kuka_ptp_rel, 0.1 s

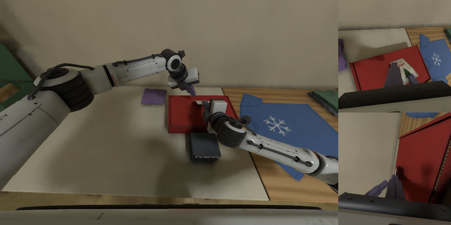R joints 37 47 -65 127 -9 -75 -15, 545 -181 145, 91 -1 -42, -42 0 -91, 0. L joints 84 3 -89 61 86 -53 49, 611 -130 154, 29 -49 -82, -22 -87 44, 0. Torso joints 344. Base. Head 0 50. Camera 147 0 549, 64 0 -77, 0 -100 0

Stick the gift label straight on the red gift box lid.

L: PTP_REL {A1 -0.02, A2 -0.27, A3 0.05, A4 -0.39, A5 0.05, A6 -0.03, A7 -0.15}
